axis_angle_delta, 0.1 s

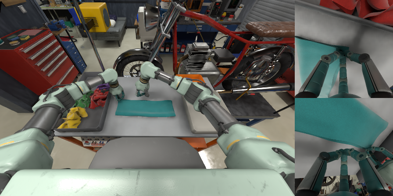R 565 59 975, 4 25 -97, 17 95 26, 0, tips 0 -5 146, 5 3 147, -5 3 147. L 578 221 909, 0 0 -100, 71 71 0, 0, tips 0 9 147, 3 -4 146, -5 -6 146. Base. Head 0 52. Camera 103 1 1532, 61 0 -79, 0 -100 0

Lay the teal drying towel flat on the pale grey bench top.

right position: 0.0 0.0 0.0; gripper: 4.7; thumb: 0.0 2.8 -2.2; index: -3.6 -2.1 -3.7; middle: 3.6 -2.1 -3.8
left position: 0.0 0.0 -0.4; gripper: 1.1; thumb: 0.0 -1.8 -1.0; index: -1.8 1.3 -1.5; middle: 1.7 1.3 -1.4
base: 0.0 0.0 0.0
